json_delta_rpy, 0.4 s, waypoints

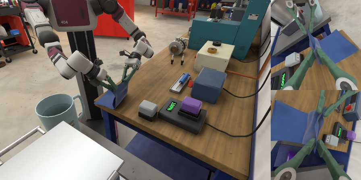R 503 179 1006, -5 62 -78, 57 66 49, 3. L 426 249 999, 64 -51 -58, -74 -61 -29, 3. Camera 1132 156 1453, -79 16 -59, 20 98 0

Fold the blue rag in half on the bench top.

{"right": {"position": {"x": -16.3, "y": -24.1, "z": -28.4}, "rotation": {"roll": 12.0, "pitch": -3.9, "yaw": 3.8}, "grip": 0.06}, "left": {"position": {"x": -17.1, "y": -22.8, "z": -24.7}, "rotation": {"roll": 11.0, "pitch": -6.0, "yaw": -9.5}, "grip": 0.00}}
